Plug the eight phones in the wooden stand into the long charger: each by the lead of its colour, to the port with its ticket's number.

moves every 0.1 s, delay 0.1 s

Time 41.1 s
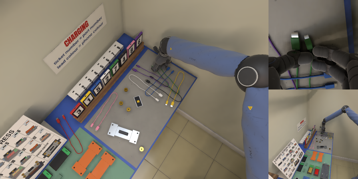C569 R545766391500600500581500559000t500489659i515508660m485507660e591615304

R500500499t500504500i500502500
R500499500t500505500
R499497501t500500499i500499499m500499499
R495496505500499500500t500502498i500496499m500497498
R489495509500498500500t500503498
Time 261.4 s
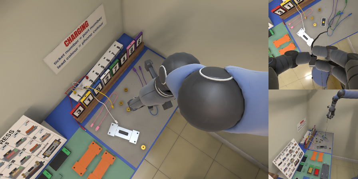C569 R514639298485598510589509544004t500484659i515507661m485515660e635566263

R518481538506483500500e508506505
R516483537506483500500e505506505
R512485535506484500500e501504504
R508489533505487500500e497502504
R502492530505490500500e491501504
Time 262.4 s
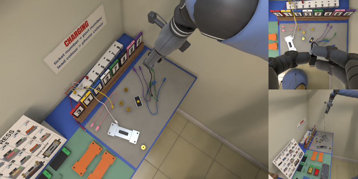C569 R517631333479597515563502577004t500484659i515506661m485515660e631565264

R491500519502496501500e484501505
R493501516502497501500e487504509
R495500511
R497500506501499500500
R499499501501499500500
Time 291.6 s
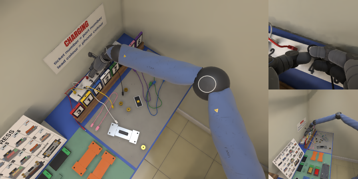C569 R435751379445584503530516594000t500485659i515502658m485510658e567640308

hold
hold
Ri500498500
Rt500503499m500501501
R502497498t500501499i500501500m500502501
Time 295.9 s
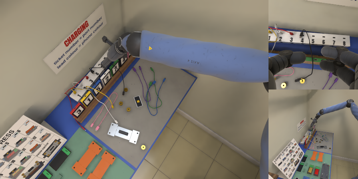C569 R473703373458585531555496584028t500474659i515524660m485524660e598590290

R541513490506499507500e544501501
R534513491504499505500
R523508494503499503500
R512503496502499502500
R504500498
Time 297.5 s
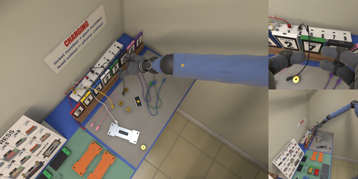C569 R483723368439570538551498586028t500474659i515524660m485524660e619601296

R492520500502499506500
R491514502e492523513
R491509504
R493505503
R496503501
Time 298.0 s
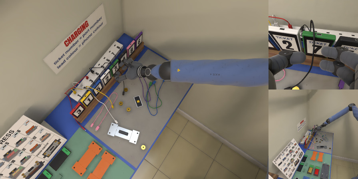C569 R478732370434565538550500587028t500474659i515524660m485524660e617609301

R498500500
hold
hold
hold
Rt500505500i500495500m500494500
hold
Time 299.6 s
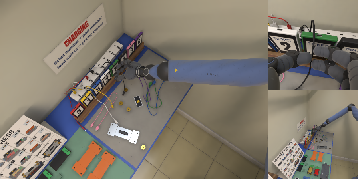C569 R477733370434564538550500587000t500487659i515508661m485505661e616610301

Rt500505499i500494499m500497499
Rt500505499i500495499
Rt500503499
Rt500503497i500497498m500496497
Rt500506496i500495497m500494496
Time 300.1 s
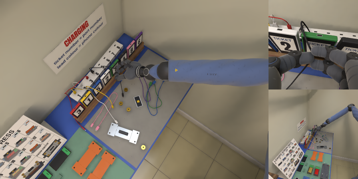C569 R477733370434564538550500587000t500490660i515505661m485504661e616610301

Rt500508495i500493496m500493496
Rt500508495m500493496
hold
hold
hold
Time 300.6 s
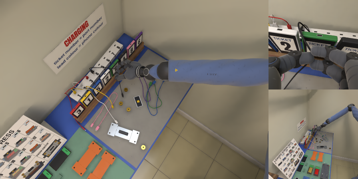C569 R477733370434564538550500587000t500490659i515504660m485503661e616610301

R501497499
R502494498
R502488498
R502482497500501499500
R501472497498501497500
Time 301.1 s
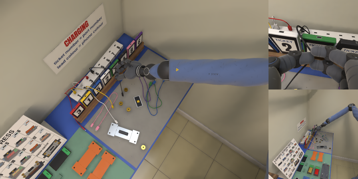C569 R478729370434565539551500586000t500490659i515504660m485503661e617607300

R499460497496501494500
R497451497495502492500e493479489
R496446497494502491500
R496446498494502490500
R496446499494503490500
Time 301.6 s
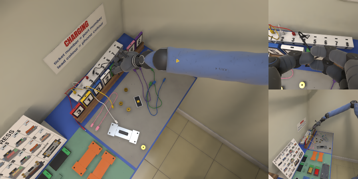C569 R477705369445576534553500585000t500490659i515504660m485503661e614593292

R494445499495503491500
R492444501496502493500
R491446502496502494500
R491446503496502495500
R492447503497502495500
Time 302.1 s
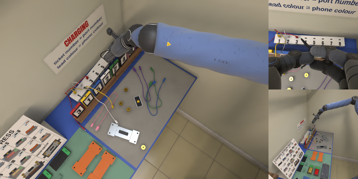C569 R472677369457585530557500582000t500490659i515504660m485503661e602579282

R493447503497502495500
R494448502498502496500
R495449502e478491489
R498451501
R500453502
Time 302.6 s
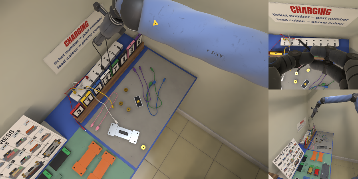C569 R469650371462588528559500581000t500490659i515504660m485503661e591570272

R499460500500500500500
R499471500
R501482500
hold
hold
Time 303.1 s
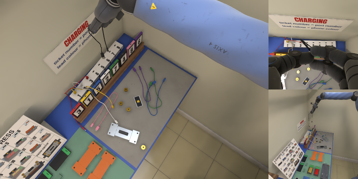C569 R468637371462588528559500581000t500490659i515504660m485503661e587566268

hold
hold
hold
hold
hold
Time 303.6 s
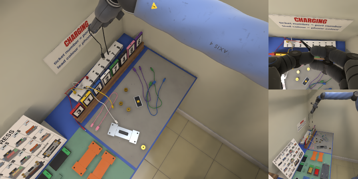C569 R468637371462588528559500581000t500490659i515504660m485503661e588566268

hold
hold
hold
hold
hold
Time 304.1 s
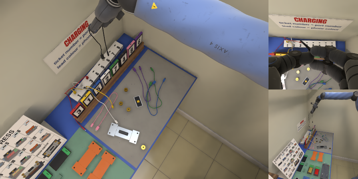C569 R468637372462588528559500581000t500490659i515504660m485503661e588566268

hold
hold
hold
R503498495
R506498490499500499500
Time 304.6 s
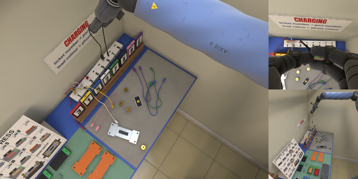C569 R469638371462588528559500581000t500490659i515504660m485503661e588566268

R511498484
R514499478498500498500
R518502472497500497500e512502503
R519507467497500496500e518508511
R522512463497500495500e523514518
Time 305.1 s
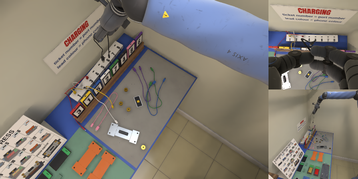C569 R476639359466591525559500581000t500490659i515504660m485503660e598565267

R525516458496500494500e525519523
R528522450495500494500e528527528
R530526446494500493500e526523522
R531531442494500492500e521514512
R531535441494500491500
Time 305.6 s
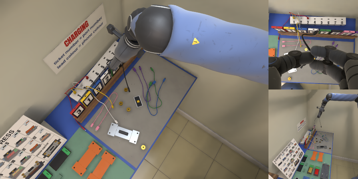C569 R491653333475595519559500580000t500490659i515504660m485503660e616574276

R529539444494499492500
R528542448493499492500
R525541454494500493500
R522538460495500494500
R520533464495500495500
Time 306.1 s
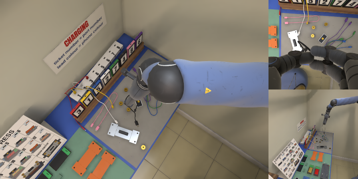C569 R504674307487598511559499581000t500490659i515504660m485503660e625578279

R517527470495500495500
R513522475
R510518480497500497500
R508515487497500497500
R506516493498500497500
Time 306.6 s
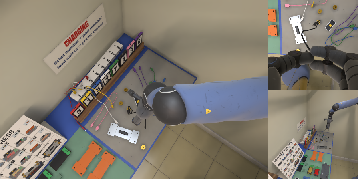C569 R511687295493600505559500581000t500490659i515504660m485503660e626582282

R504519498498500497500
R503522502497500496500
R505525507497500496500
R509526510497500497500
R514524515498500498500
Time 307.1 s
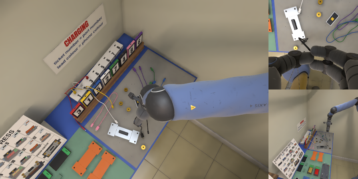C569 R514700297499600500559500581000t500490659i515504660m485503660e622586286

R519523520
R522523523
R523523524
R523524526
R523525527
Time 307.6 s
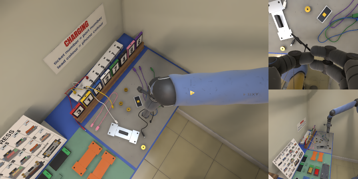C569 R524713310500600499559501581000t500490659i515504660m485503660e627591289

R524525528e509513507
R525524529e509513507
R525524528
R524525528
R523526526
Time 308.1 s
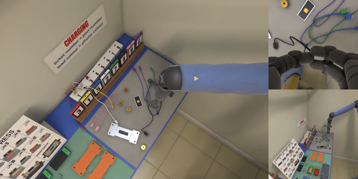C569 R537728326500600499559501581000t500490659i515504660m485503660e633596291

R521526524
R520526523e495507505
R519527523e493507506
R519526523e495511508
R518525521e497514509
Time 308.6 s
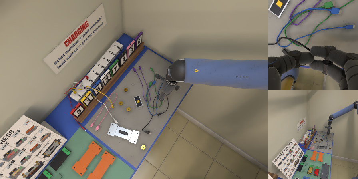C569 R548743339500600499559501581000t500490659i515504660m485503660e633600293

R516524519e497515509
R513523515e496515510
R510521512e495515510
R509520511
R508520510
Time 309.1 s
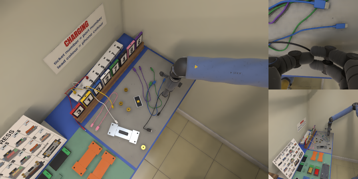C569 R555756348500600499559501581000t500490659i515504660m485503660e632606297

R507518508
R504510504
hold
hold
R500498499501500500500
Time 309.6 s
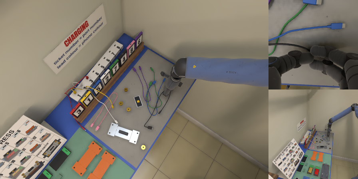C569 R557762350500600500559500581000t500490659i515504660m485503660e631609298

hold
hold
hold
hold
hold
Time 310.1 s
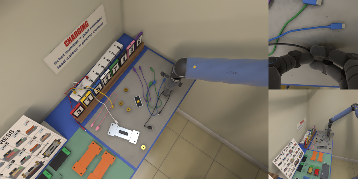C569 R557762350500600500559500581000t500490659i515504660m485503660e631609298

R499499499
hold
hold
hold
R501501501
R502504502
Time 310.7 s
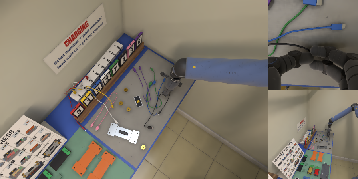C569 R557762350500600500559500581000t500490659i515504660m485503660e631609299

hold
R501500500
hold
R500499499
hold
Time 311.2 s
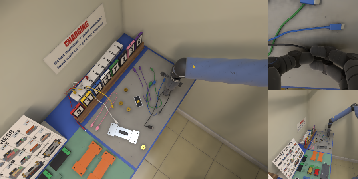C569 R557763351500600500559500581000t500490659i515504660m485503660e631610299

hold
hold
R503498503
R506498507
R511499512
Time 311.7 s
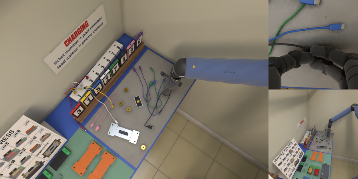C569 R558763352500600500559500581000t500490659i515504660m485503660e631609299

R515500516e500507503
R517499518e501507503
R517499518e500506503
R513499514
R508499508
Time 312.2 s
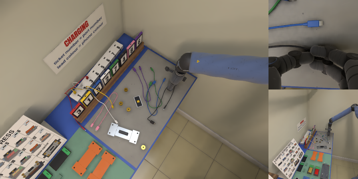C569 R566764362500600500559500581000t500490659i515504660m485503660e632610299

R504499503
hold
R500498499
hold
Ri500495497m500495497
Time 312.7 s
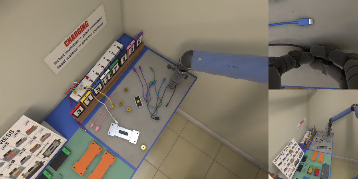C569 R567764363500600500559500581000t500490659i515504660m485503660e632610299

Rt500499503i500505504m500504504
Rt500480513i500524513m500525513
Rt500466516i500533515m500536516
Rt500468512i500536512m500532510
Rt500472507i500531508m500528506
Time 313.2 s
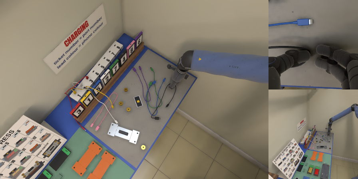C569 R567762363500600500559500581030t500472671i515526673m485524673e632609299

Rt500477503i500525504m500527504
Rt500479501i500522503m500522503
Rt500484500i500520503m500517503
Rt500491500i500519503m500516503
Rt500497500i500518502
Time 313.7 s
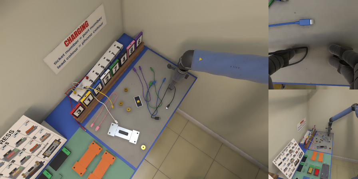C569 R567761363501600502559498581078t500445675i515545677m485547677e631609299

Rt500502501i500517502m500513502
R502509501t500504502i500501501m500501501
R502506501t500510501i500491499m500494500
R502501501t500516500i500487498m500489499
R501491499
